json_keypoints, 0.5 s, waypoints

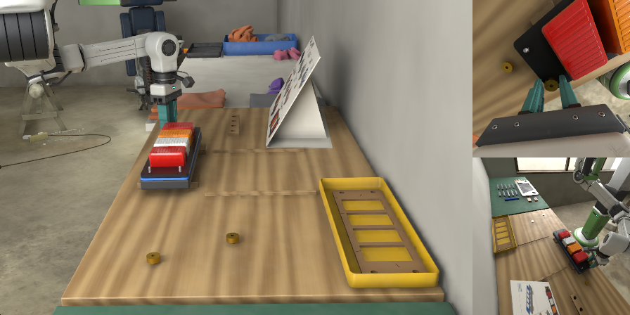R 419 539 74, 0 0 -100, -22 -97 -1, 32. Base. Camera 937 -939 533, -20 92 -35, 98 20 -3
{"arm": {"points": [418.6, 538.8, 194.2, 424.9, 564.4, 74.3, 413.4, 514.1, 74.1]}, "base": [0.0, 0.0, 0.000]}

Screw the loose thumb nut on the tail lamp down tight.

{"arm": {"points": [418.4, 538.6, 194.2, 417.1, 548.4, 74.1, 421.3, 528.9, 74.2]}, "base": [0.1, -0.1, 0.000]}
